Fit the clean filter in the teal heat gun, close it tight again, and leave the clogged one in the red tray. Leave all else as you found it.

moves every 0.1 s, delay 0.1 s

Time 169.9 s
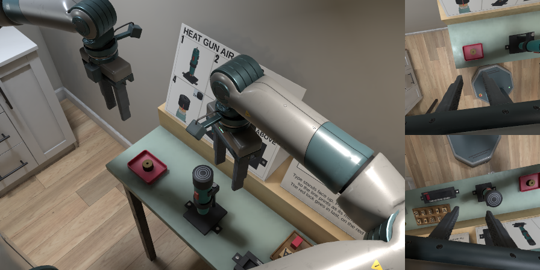C550 R514664352500600500454500589066e564607285 L446663399500600500573500432048e367608430

done
